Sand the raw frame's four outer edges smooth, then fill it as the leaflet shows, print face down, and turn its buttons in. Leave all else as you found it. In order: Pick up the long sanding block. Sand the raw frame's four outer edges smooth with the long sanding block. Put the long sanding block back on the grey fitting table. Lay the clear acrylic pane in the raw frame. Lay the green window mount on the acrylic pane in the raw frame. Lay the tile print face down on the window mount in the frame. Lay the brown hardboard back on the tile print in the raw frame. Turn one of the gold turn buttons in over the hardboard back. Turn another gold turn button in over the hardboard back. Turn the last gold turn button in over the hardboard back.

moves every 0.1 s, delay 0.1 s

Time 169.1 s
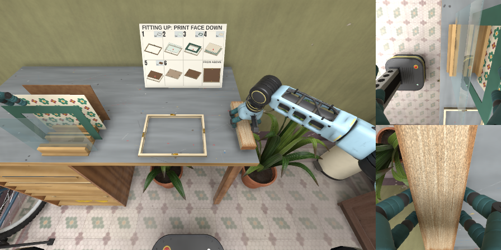C552 R559627357499597526400499500047t518468631i519532631m481532631r481468631e607570283 L379580315500600500500500600111t519579623i519420623m481421623r481579623e376547241 E500551

B529501499
L500502505 B532501499
B527501500
B514501500
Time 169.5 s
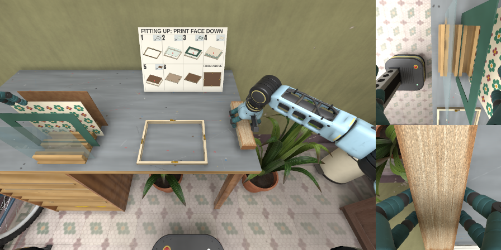C552 R559627358499597526400499500047t518468631i519532631m481532631r481468631e607570286 L379580316500600500500500600111t519579623i519420623m481421623r481579623e376547245 E500551

hold
hold
hold
hold
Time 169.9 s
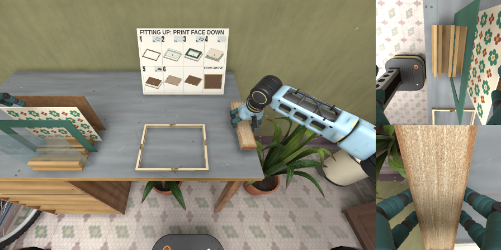C552 R559627356500597526400499500047t518468631i519532631m481532631r481468631e608570281 L379580314500600500500500600111t519579623i519420623m481421623r481579623e376547239 E500551

hold
hold
hold
hold
